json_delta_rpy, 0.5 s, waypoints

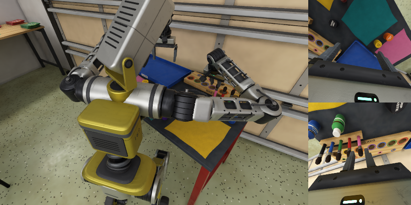R 419 -360 156, 37 -20 -91, 48 88 0, 29. L 462 -56 256, 0 0 -100, 0 100 0, 110. Base. Camera -349 -238 648, 72 22 -66, 27 -96 -3

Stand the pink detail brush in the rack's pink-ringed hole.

{"right": {"position": {"x": 35.8, "y": -18.3, "z": -87.5}, "rotation": {"roll": 0.0, "pitch": -0.1, "yaw": 0.1}}, "left": {"position": {"x": 0.0, "y": 0.0, "z": -0.3}}, "base": {"forward": 0.1, "left": 0.0, "turn_left": 0.0}}
